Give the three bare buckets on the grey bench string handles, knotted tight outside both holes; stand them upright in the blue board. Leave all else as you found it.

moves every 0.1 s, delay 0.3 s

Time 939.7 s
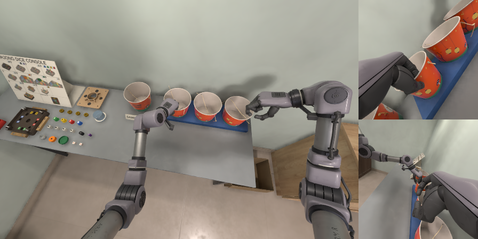C562 R580626318469594486412477542005t516532608i522561610m505543574r489540566l473537559e614624245 L497672353507594532447531421001t515464625i521448625m505449624r489453622l471449610e460647243 E500562

Lt500506499i501489500m500491500r499494499l498492500
Lt500509500i501486501m500488501r498481502l497487500
Lt500510500i501487500m500487501r498481500l497485500
Lt500506500r499486500l498490499
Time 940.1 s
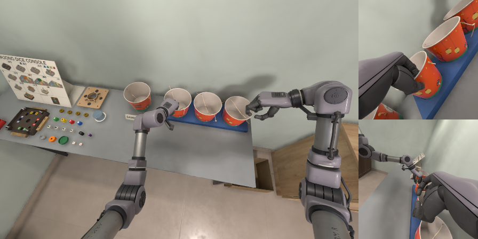C562 R580626318469594486412477542005t516532608i522561610m505543574r489540566l473537559e614624245 L497672353507594532447531421006t515467625i521446625m505446624r489450622l470446610e460647243 E500562

Ll499494499
hold
Ll500499500
hold
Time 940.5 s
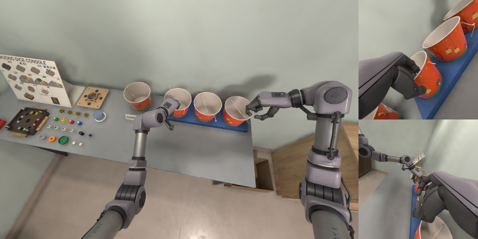C562 R580626318469594486412477542005t516532608i522561610m505543574r489540566l473537559e614624245 L497672353507594532447531421030t515476625i522431625m505432625r487431622l467431609e460647243 E500562

Lt500499500
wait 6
L500499500
L500496500
L500490500
L501482500
L501476499500501501500
L500471497500503501500
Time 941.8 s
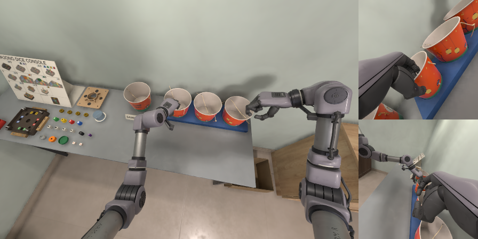C562 R580626318469594486412477542005t516532608i522561610m505543574r489540566l473537559e614624245 L497671353507594532447531421030t515476624i522431625m505431625r487430622l467430609e460647243 E500562

L499469493500505500500t500503500i500498500m500497500r500498500l500498500
L499467487500508500500t500504500i500496500m500496500r500496500l499496500
L499466483499512500500m500496500
L499466481499513500500
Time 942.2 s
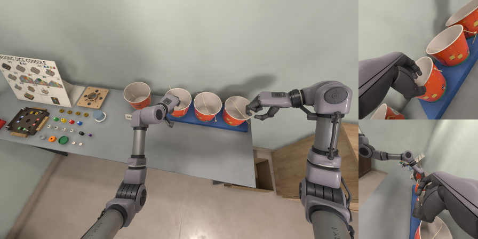C562 R580626318469594486412477542005t516532608i522561610m505543574r489540566l473537559e614624245 L498660352507594533445531423030t515476624i522431625m505431625r487430622l467430609e460646245 E500562

L499469483500512500500
L500479487500509500500
L500487491499506500500
L500494496499503500500
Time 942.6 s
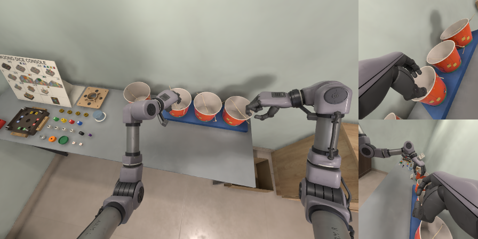C562 R580626318469594486412477542005t516532608i522561610m505543574r489540566l473537559e614624245 L497647345512594531434531431037t515479624i523427625m505427625r487427622l466426609e458645247 E500562

hold
hold
hold
B506498505
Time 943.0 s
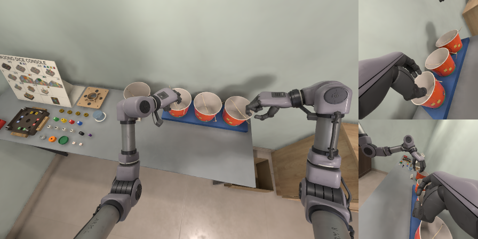C562 R580626318469594486412477542005t516532608i522561610m505543574r489540566l473537559e614624245 L497640341514594530428530438038t515479624i523427625m505427625r487427622l466426609e456644248 E500562

B518494517
L500499503 B531491528
B535489531
B529491525
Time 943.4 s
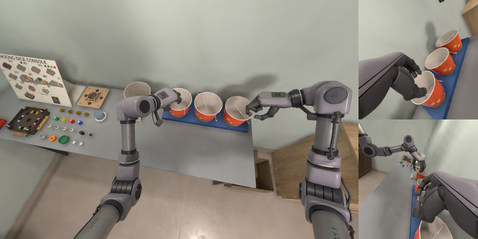C563 R581626317469594485412477542005t516532608i522561610m505543574r489540566l473537559e615623244 L498640340514595529428530437038t515479624i523427625m505427625r487427622l466426609e457643248 E500562

hold
hold
hold
hold
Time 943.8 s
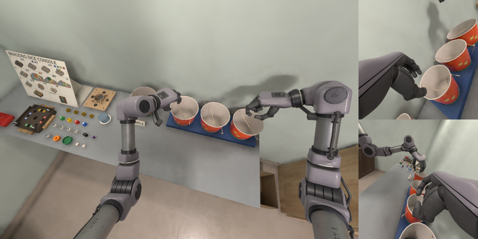C562 R578621321469594486412477542005t516532608i522561610m505543574r489540566l473537559e612619246 L496636344515594530428531438038t515479624i523427625m505427625r487427622l466426609e454640250 E500562

hold
hold
hold
hold
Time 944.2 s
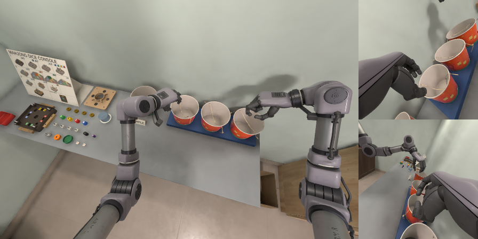C562 R578621319469594486412477542005t516532608i522561610m505543574r489540566l473537559e612619247 L496636343515595529428530438038t515479624i523427625m505427625r487427622l466426609e454640251 E500562

L499500500
R502503502501499499500 L494499497t500504500i500497500m500497500r500497500l499497500
R504507504503498497500 L487497493501501500500t500507500i501493500m500493500r499493500l499494500
R507513508505496495500 L474495487502502500500t500510500i501490500m500490500r499490500l498491500
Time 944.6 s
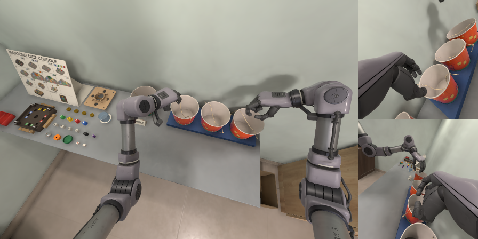C562 R578621319469594486412477542005t516532608i522561610m505543574r489540566l473537559e612619247 L496636343515595529428530438038t515479624i523427625m505427625r487427622l466426609e454640251 E500562

R510517511507495493500 L464493481503503500500t500511500i501489500m500489500r499489500l498490500
R512521513508494492500 L456492477504504501500t500512500i501489500m500489500r499489500l498490499
R513522513509494491500 L455491476504504501500t500512500i501489500m500489500r499489500l498491498
R514523513510493491500 L454491476503504500500t500512500i501489500m500489500r499489500l498491497
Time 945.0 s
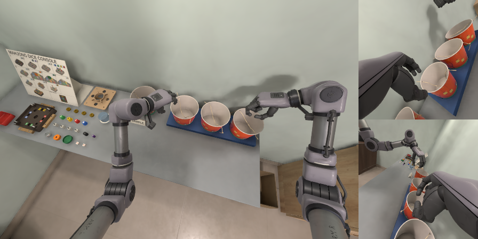C562 R581626322474596490409480537005t516532608i522561610m505543574r489540566l473537559e611620248 L488634339515594531427532440053t515487624i524419625m505419625r486419622l465418609e448641249 E500562

R514523513509493491500 L454491476503504500500t500511500i501489500m500489500r499489500l498491497
R514523513509494490500 L454492476503504500500t500511499i501489499m500489500r499491500l498492496
R514523514510494490500 L454491476503504500500t500508498i501492499m500491500r499492500l499494497
R513524514510493490500 L453491475503504500500m500494500r499494500l499496498
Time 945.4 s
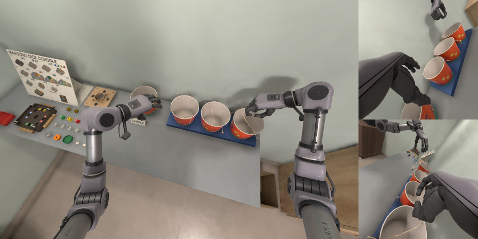C562 R587635328486599501404487526005t516532608i522561610m505543574r489540566l473537559e606622251 L469630329517592536423535446082t515502625i525405626m505405625r485405622l462406607e425641242 E500562

R513524514509493491500 L454491476504504501500l500499500
R512524513508494492500 L457493478504503501500l500499500
R510523512508495492500 L464494481503503500500t500501500
R505524511505496494500 L476496487
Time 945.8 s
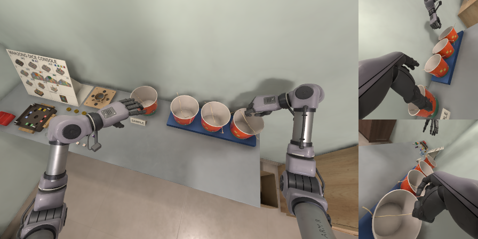C562 R594646335500599515401498514005t516532608i522561610m505543574r489540566l473537559e601624254 L447626318518590540419537454096t515511623i526394624m505394625r484394622l460398603e390628225 E500562

R500524509503498497500 L487498494
R498523509 L496499499
R497522507
R496516505
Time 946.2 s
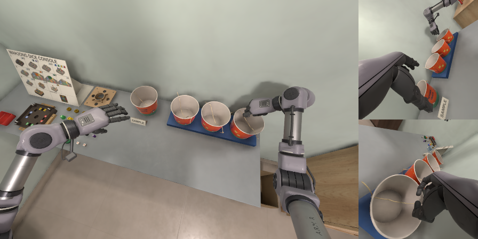C562 R597657340507597523400505508005t516532608i522561610m505543574r489540566l473537559e596625256 L436624312519589542418538457096t515512623i526395624m505394625r484394622l461399604e375613215 E500562

R497510503
R499505502 L500500500
hold
hold
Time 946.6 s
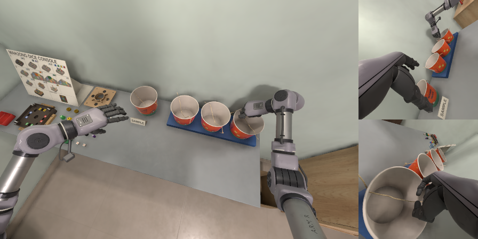C562 R596664342507597523400505508005t516532608i522561610m505543574r489540566l473537559e593626257 L436624312519589542418538457096t515512623i526395624m505394625r484394622l461399604e374612215 E500562

hold
R500503500
R500506501
R500510501
R501511502
